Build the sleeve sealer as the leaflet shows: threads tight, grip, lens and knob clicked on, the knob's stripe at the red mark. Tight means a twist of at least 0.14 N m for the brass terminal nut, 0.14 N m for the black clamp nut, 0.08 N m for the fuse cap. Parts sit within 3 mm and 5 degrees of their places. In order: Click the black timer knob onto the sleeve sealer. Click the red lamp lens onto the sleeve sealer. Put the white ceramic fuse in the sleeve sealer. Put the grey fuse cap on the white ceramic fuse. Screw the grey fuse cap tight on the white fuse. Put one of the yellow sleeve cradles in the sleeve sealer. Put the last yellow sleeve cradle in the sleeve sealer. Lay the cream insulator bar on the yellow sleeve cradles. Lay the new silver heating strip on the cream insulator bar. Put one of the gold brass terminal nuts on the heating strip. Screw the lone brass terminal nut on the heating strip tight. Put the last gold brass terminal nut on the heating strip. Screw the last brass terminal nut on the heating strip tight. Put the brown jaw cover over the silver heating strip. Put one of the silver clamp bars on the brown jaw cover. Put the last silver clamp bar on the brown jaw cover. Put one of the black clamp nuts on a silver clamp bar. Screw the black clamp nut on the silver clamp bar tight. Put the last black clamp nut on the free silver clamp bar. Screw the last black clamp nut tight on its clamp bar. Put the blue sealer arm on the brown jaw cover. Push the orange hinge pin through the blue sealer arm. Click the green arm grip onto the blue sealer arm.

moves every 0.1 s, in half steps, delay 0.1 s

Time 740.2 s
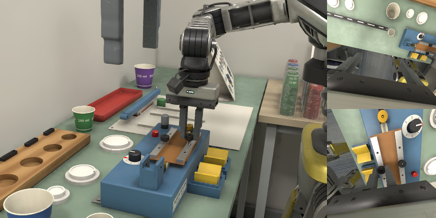C519 R520587454500600500405500531020e534529525 L493524369500600500531500595110e537500322

R502504499
hold
R500504500
hold
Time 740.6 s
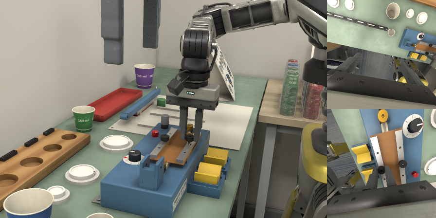C519 R520588454500600500405500531020e535529525 L493524369500600500531500595110e537500322

R500504500
R500504500
hold
R500502500
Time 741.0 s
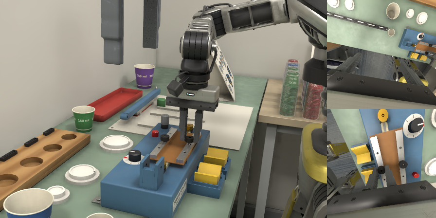C519 R520589454500600500405500531020e535529525 L493524369500600500531500595110e537500322

R500502500
R500504500
hold
R500502500
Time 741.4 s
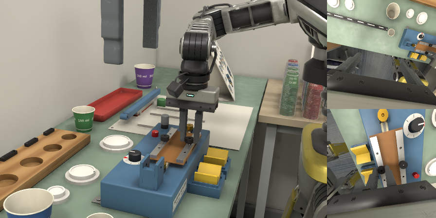C519 R520590454500600500405500531020e535530525 L493524369500600500531500595110e537500322

hold
R500502500
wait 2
R500502500500530500500
R500502500500558500500
R502502499500570500500
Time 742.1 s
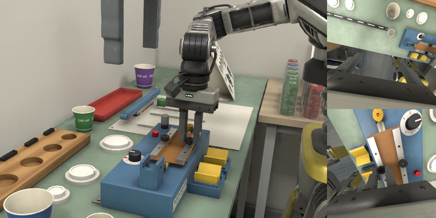C519 R520590454500600500410500544020e535530525 L493524369500600500531500595110e537500322

R503502501500572500500
R503502501499572498500
R501502502499572498500
R501502502500572500500
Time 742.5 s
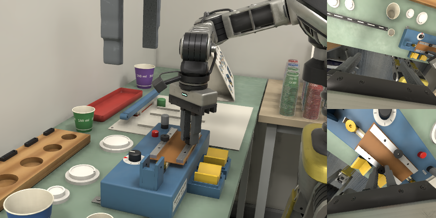C519 R520590454500600500444500583020e536533525 L493524369500600500531500595110e537500322

R502502499500572500500
R502502499500572500500
R500500500500572500500
R500502500499572498500
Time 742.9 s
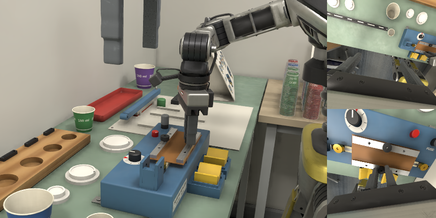C519 R520590454500600500499500600020e538538524 L493524369500600500531500595110e537500322

R500502500500572500500
R500502500500570500500
R501502502500570500500
R501502502500572500500
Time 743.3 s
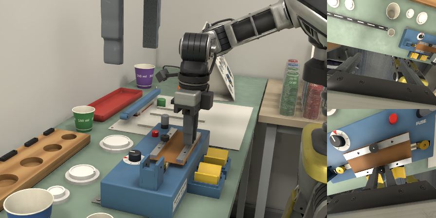C519 R520590454500600500549500587020e540542523 L493524369500600500531500595110e537500322

R501502502500572500500
R501502502500570500500
R501502502500570500500
R501502502500572500500
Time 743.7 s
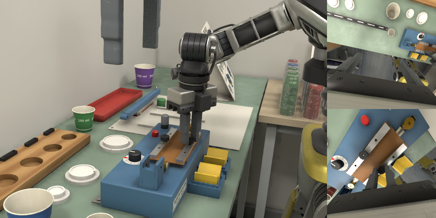C519 R520590454500600500586500551020e542546522 L493524369500600500531500595110e537500322

R501502502500566500500
R501502502500542500500
hold
hold
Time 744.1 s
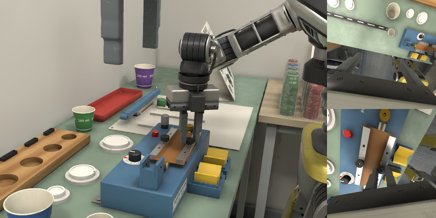C519 R520590454500600500598500521020e543549521 L493524369500600500531500595110e537500322

hold
R501502502500500500514
R501502502500500500509
R500500500
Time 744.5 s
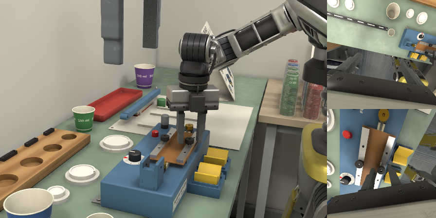C519 R520590454500600500598500520034e543549521 L493524369500600500531500595110e537500322

hold
hold
hold
R500500500500476500500
R500500500500438500500
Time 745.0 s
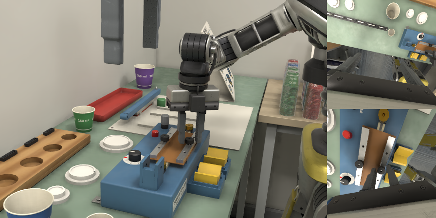C519 R520590454500600500598500521029e543549521 L493524369500600500531500595110e537500322

R500500500500410500500
R498500501500400500500
R498500501500398500500
R500500500500398500500
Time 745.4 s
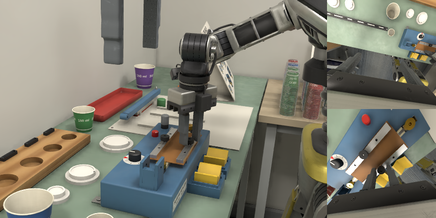C519 R520590454500600500571500570029e541544523 L493524369500600500531500595110e537500322

R500500500500398500500
R500500500500398500500
R498500501500398500500
R500500500499398498500
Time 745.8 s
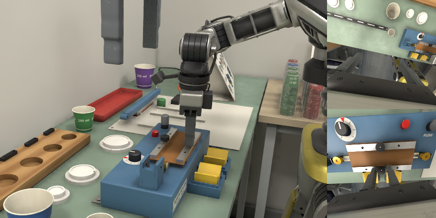C519 R520590454500600500504500600029e538538524 L493524369500600500531500595110e537500322

R500500500499400498500
R500500500500400500500
R500500500500398500500
R502500499500398500500
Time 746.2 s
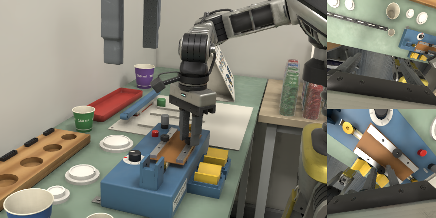C519 R519590454500600500428500570029e535532524 L493524369500600500531500595110e537500322

R500500500500398500500
R500498500500398500500
R499498498499398498500
R500500500499398498500
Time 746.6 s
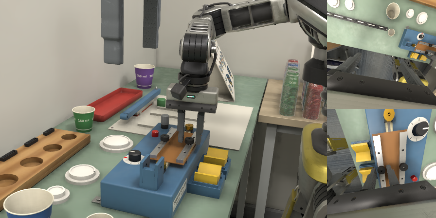C519 R520590454500600501401500512029e534528524 L493524369500600500531500595110e537500322

R502500499500398500500
R500500500500398500500
R500500500500398500500
R501500502500398500500
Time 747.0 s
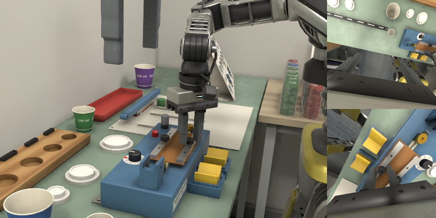C519 R520590454500600501420500441029e533524524 L493524369500600500531500595110e537500322

R501500502500398500500
R500500500500400500500
R500500500500400500500
R500500500499398498500
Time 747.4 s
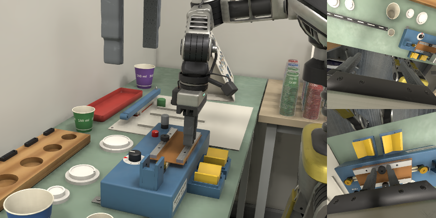C519 R520590454499600500481500402029e532520524 L493524369500600500531500595110e537500322

R500500500500398500500
R500500500500398500500
R500500500500420500500
R500500500500460500500
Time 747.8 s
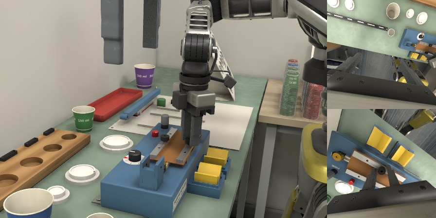C519 R520590454500600500553500415029e531517523 L493524369500600500531500595110e537500322

R500500500
hold
hold
R500500500500500500489
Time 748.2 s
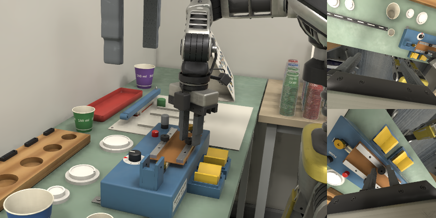C519 R520590454500600500567500426029e531516523 L493524369500600500531500595110e537500322

hold
hold
hold
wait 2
R500500500500524500500
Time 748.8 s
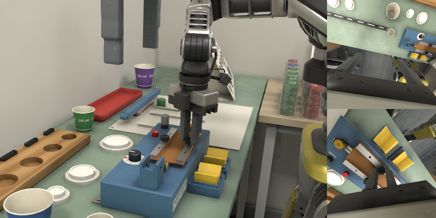C519 R520590454500600500567500426021e531516523 L493524369500600500531500595110e537500322

R500500500500568500500
R500500500500598500500
R500500500500608500500
R500500500500610500500
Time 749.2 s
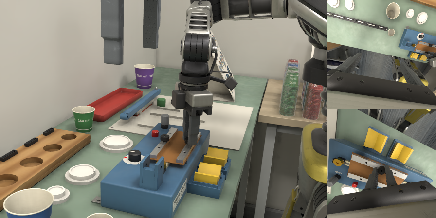C519 R520590454500600500512500401021e532519524 L493524369500600500531500595110e537500322

R500502500500610500500
R500502500500610500500
R500500500500610500500
R500502500500610500500
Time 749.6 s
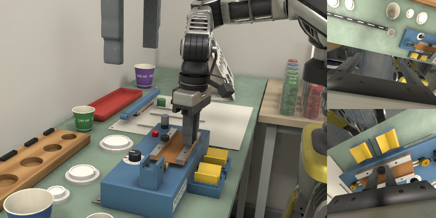C519 R520590454500600500445500417021e532522524 L493524369500600500531500595110e537500322

R500502500500610500500
R500502500500610500500
R500502500500610500500
R499502503500610500500
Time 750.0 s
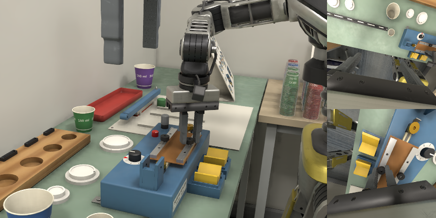C519 R520590454500600500402500482021e533526524 L493524369500600500531500595110e537500322

R499502503500610500500
R501500502500610500500
R501500502500610500500
R501502502500610500500
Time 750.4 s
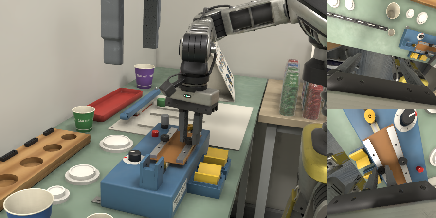C519 R519590454500600500419500559021e535531524 L493524369500600500531500595110e537500322

R500502500500610500500
R501502502500610500500
R503502501500610500500
R503502501500610500500
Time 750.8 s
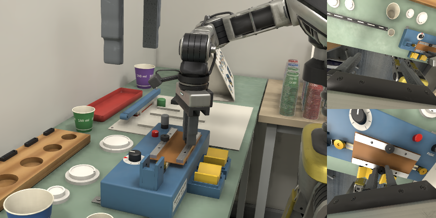C519 R519590454500600500487500599021e537536524 L493524369500600500531500595110e537500322

R503502501500608500500
R503502501499608498500
R503502501499610498500
R503502501500610500500
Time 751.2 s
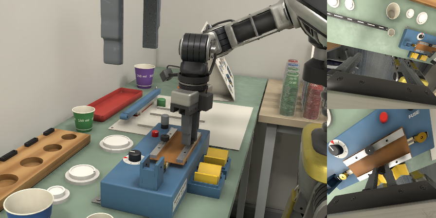C519 R519590454500600500562500579021e540542523 L493524369500600500531500595110e537500322

R502502499500610500500
R502502499500586500500
R502502499500542500500
hold
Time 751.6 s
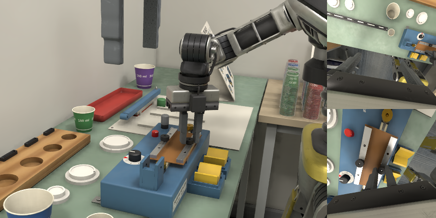C519 R519590454499600500598501522021e543548522 L493524369500600500531500595110e537500322

hold
R502502499499500498508
hold
R502500499500498500500
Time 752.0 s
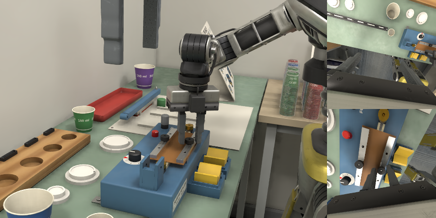C519 R520590454500600500598500520029e543549522 L493524369500600500531500595110e537500322

hold
hold
hold
R499500498500494500500
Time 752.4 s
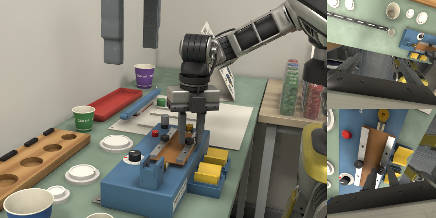C519 R520590454500600500598500521029e543549521 L493524369500600500531500595110e537500322

R499500498500458500500
R498500501500420500500
R498500501500402500500
R500500500500400500500
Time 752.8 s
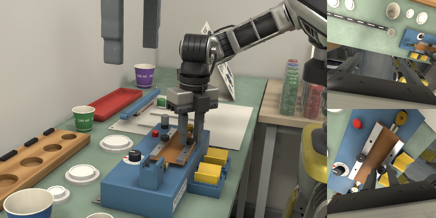C519 R520590454500600500583500556029e542546522 L493524369500600500531500595110e537500322

R500500500500398500500
R500500500500398500500
R500500500500398500500
R500500500500398500500
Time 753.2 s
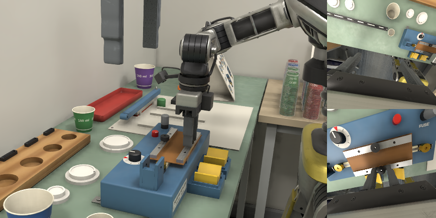C519 R520590454500600500522500597029e539540524 L493524369500600500531500595110e537500322

R500500500499398498500
R500500500499400498500
R500500500500400500500
R500500500500398500500
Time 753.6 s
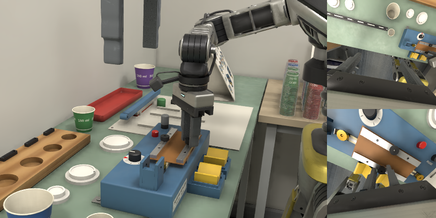C519 R520590454501600500451500587029e536534524 L493524369500600500531500595110e537500322

R500498500500398500500
R500498500500398500500
R500500500500398500500
R500500500499398498500
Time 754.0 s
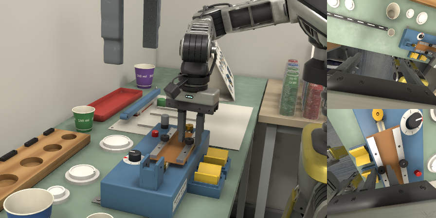C519 R520590454500600501405500530029e535529524 L493524369500600500531500595110e537500322

R500500500500398500500
R499500498500398500500
R500498500500398500500
R500500500499398498500
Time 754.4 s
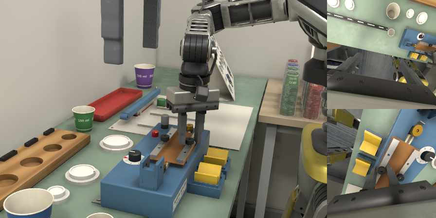C519 R520590454500600501410500457029e533525524 L493524369500600500531500595110e537500322

R501500502500398500500
R500500500500400500500
R500500500500400500500
R500500500500398500500
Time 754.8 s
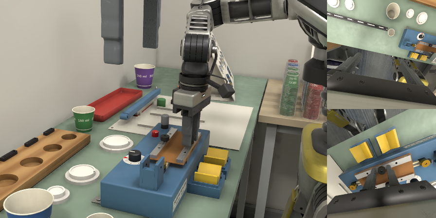C519 R520590454500600500463500407029e532521524 L493524369500600500531500595110e537500322

R501500502500398500500
R500500500500398500500
R500500500500398500500
R500500500500404500500
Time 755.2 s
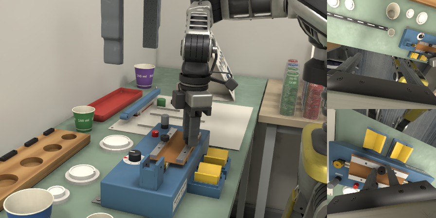C519 R520590454499600500536500407029e532518523 L493524369500600500531500595110e537500322

R502500499500440500500
R502500499502478499500
R500500500
R498500501500500500500
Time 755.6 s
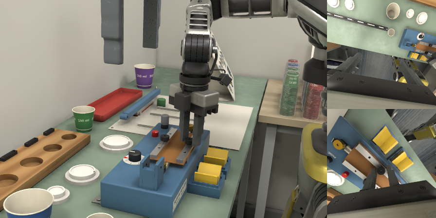C519 R520590454500600500567500426029e531516523 L493524369500600500531500595110e537500322

hold
R500500500500500500490
hold
hold
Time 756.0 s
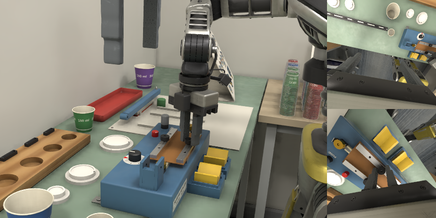C519 R520590454500600500567500426021e531516523 L493524369500600500531500595110e537500322

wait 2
R502500499500500500497
R502500499500508500500
R502500499500546500500
R500500500500586500500
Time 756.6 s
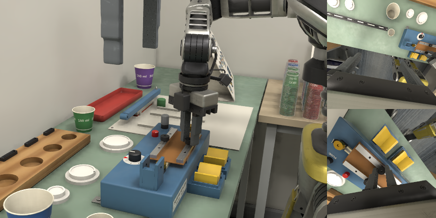C519 R520590454500600500563501422021e531516523 L493524369500600500531500595110e537500322

R500500500500606500500
R500500500500610500500
R500500500500610500500
R500500500500610500500
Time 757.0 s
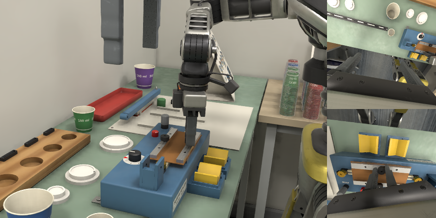C519 R520590454500600501492501400021e532519523 L493524369500600500531500595110e537500322

R500500500500610500500
R498500501500610500500
R498500501500610500500
R499500503500610500500
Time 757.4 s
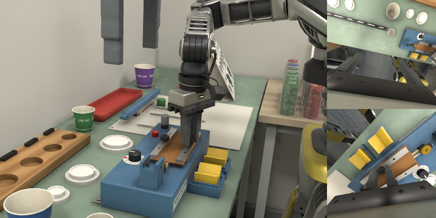C519 R520590454500600500422501437021e533523524 L493524369500600500531500595110e537500322

R499500503500610500500
R499500503501610502500
R499500503501610502500
R499500503500610500500
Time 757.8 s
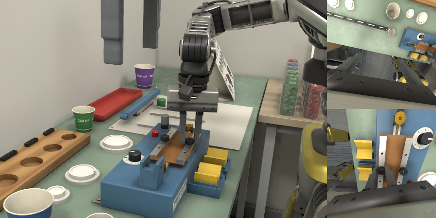C519 R519590454500600500401500512021e534527524 L493524369500600500531500595110e537500322

R499500503500610500500
R501500502500610500500
R501500502500610500500
R501500502500610500500
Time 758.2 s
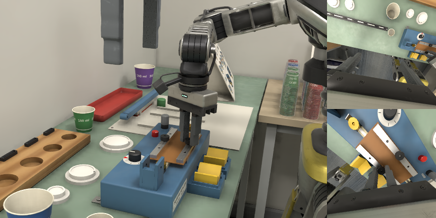C519 R519590454500600500440500580021e536532525 L493524369500600500531500595110e537500322

R501500502500610500500
R503500501500608500500
R503500501500608500500
R503500501500610500500
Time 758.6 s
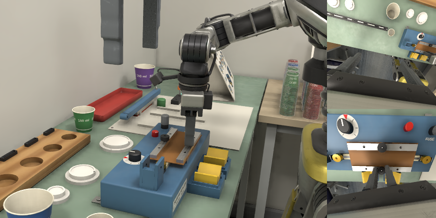C519 R519590454500600500526500597021e538539524 L493524369500600500531500595110e537500322

R503500501499610498500
R503500501499610498500
R503500501500610500500
R503500501500602500500
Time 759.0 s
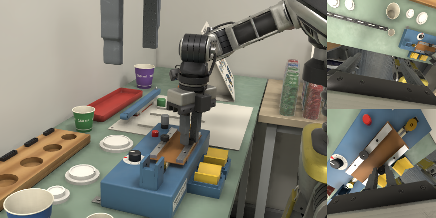C519 R519590454500600500588501548021e541545523 L493524369500600500531500595110e537500322

R502500499500564500500
R502500499500524500500
hold
hold
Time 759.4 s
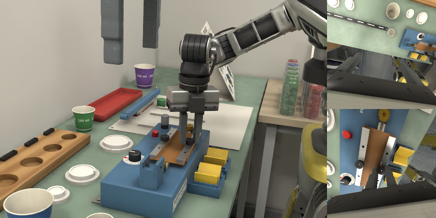C519 R519590454499600500598501520021e543548522 L493524369500600500531500595110e537500322

R502500499500498500508
hold
hold
hold
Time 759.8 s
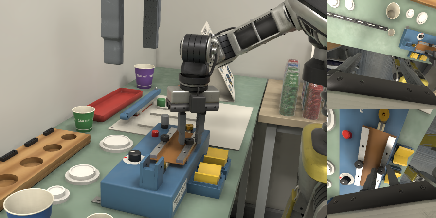C519 R520590454499600500598501521029e543548522 L493524369500600500531500595110e537500322

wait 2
R500500500500494500500
R498500501500460500500
R498500501500422500500
R498498501500402500500
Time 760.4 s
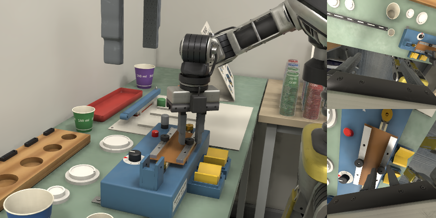C519 R520590454500600500595501532029e542547522 L493524369500600500531500595110e537500322

R500498500500398500500
R500500500500398500500
R500500500500398500500
R500500500500398500500
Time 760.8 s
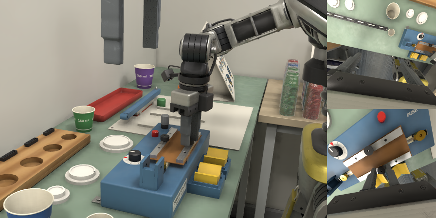C519 R520590454500600500549501587029e539540524 L493524369500600500531500595110e537500322

R500500500500398500500
R500500500500398500500
R500500500500398500500
R502502499500400500500
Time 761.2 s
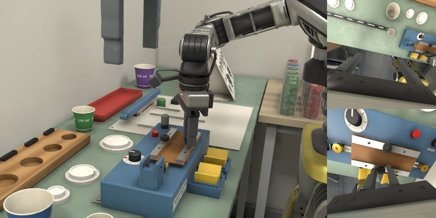C519 R520590454500600500467500594029e536534525 L493524369500600500531500595110e537500322

R502502499500400500500
R500500500500398500500
R498498501500398500500
R500500500500398500500
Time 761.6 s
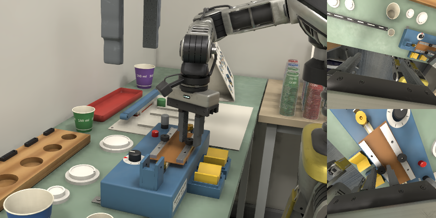C519 R520590454500600500412500547029e535529525 L493524369500600500531500595110e537500322

R500500500500398500500
R500500500500398500500
R500500500500398500500
R502500499500398500500
